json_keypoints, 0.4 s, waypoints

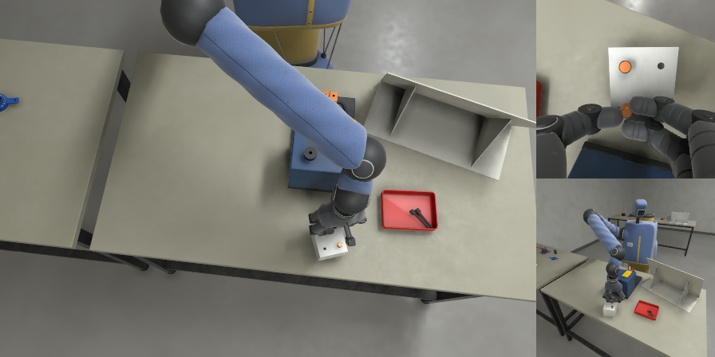R 877 69 66, 1 0 -100, 11 -99 0, 2, tips 0 -14 158, 15 13 160, -15 6 158. Base. Camera 1124 -106 1192, -32 0 -95, 3 100 -1
{"arm": {"points": [876.1, 69.3, 185.8, 876.2, 79.7, 65.8, 878.6, 58.2, 65.9], "thumb": [0.0, -14.2, 157.9], "index": [15.2, 13.3, 160.0], "middle": [-15.2, 6.3, 158.1]}, "base": [0.0, 0.0, 0.000]}

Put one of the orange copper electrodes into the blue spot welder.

{"arm": {"points": [875.9, 68.5, 197.7, 875.8, 78.2, 77.7, 878.0, 58.4, 77.8], "thumb": [0.0, -10.3, 155.5], "index": [15.2, 7.3, 157.9], "middle": [-15.2, 6.2, 158.1]}, "base": [0.0, 0.2, 0.000]}
